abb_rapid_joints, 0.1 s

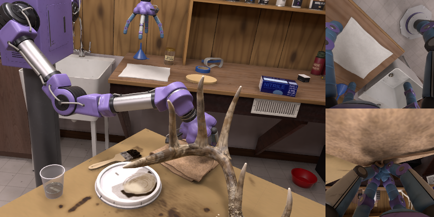R joints 43 18 63 54 -86 -44, 850 -390 37, 59 17 -79, 35 83 44, 0, tips 0 -9 181, 13 4 180, 2 10 181, -8 1 183. L joints 0 139 117 -68 83 -96, 444 406 298, 0 0 -100, 0 -100 0, 195, tips 0 110 179, 110 0 179, 0 -110 179, -110 0 179. Camera 698 -1289 583, -5 91 -41, 99 10 9
T_ROB_R: MoveAbsJ [43.2,17.6,63.1,53.7,-85.9,-43.8], vmax, fine, tool0;
T_ROB_R: g_MoveTo 0.0;
T_ROB_R: Set_thumb [0.0,-9.1,180.9];
T_ROB_R: Set_index [13.3,3.9,179.6];
T_ROB_R: Set_middle [1.5,9.7,181.1];
T_ROB_R: Set_ring [-7.6,1.0,182.8];
T_ROB_L: MoveAbsJ [-0.2,139.0,116.6,-68.2,83.0,-95.7], vmax, fine, tool0;
T_ROB_L: g_MoveTo 195.4;
T_ROB_L: Set_thumb [0.0,109.8,178.8];
T_ROB_L: Set_index [109.9,0.0,178.8];
T_ROB_L: Set_middle [0.0,-109.9,178.8];
T_ROB_L: Set_ring [-109.9,0.0,178.8];

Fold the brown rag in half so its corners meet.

T_ROB_R: MoveAbsJ [43.5,17.3,62.4,53.1,-85.3,-44.1], vmax, fine, tool0;
T_ROB_R: Set_thumb [0.0,22.7,158.6];
T_ROB_R: Set_index [-26.5,-0.1,149.2];
T_ROB_R: Set_middle [0.0,-32.7,145.5];
T_ROB_R: Set_ring [39.0,-0.3,147.4];
